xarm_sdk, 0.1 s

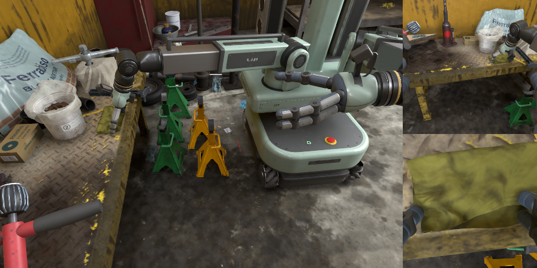R 195 -832 469, -6 -40 -91, -100 6 4, 100, tips 0 -59 146, 12 58 147, -12 59 147. L 540 -370 760, -27 -95 -18, -96 28 0, 126, tips 0 75 145, 12 -74 147, -12 -74 147. Camera 916 -546 1024, -73 3 -68, 8 100 -4
right.set_servo_cartesian([195.0, -831.5, 469.0, 177.5, -23.8, -92.6])
right.set_gripper_position(676)
right.move_thumb(0.0, -58.9, 146.0)
right.move_index(11.5, 57.7, 146.9)
right.move_middle(-11.5, 59.5, 146.9)
left.set_servo_cartesian([540.2, -369.7, 759.5, -179.8, -79.8, -106.3])
left.set_gripper_position(850)
left.move_thumb(0.0, 75.1, 145.5)
left.move_index(11.5, -74.1, 146.5)
left.move_middle(-11.5, -74.1, 146.5)

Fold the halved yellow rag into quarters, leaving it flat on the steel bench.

right.set_servo_cartesian([194.8, -831.9, 467.6, 176.7, -23.6, -92.3])
right.set_gripper_position(697)
right.move_thumb(0.0, -59.1, 146.0)
right.move_index(11.5, 58.1, 146.9)
right.move_middle(-11.5, 65.3, 146.9)
left.set_servo_cartesian([540.2, -369.6, 759.5, -179.9, -79.8, -106.3])
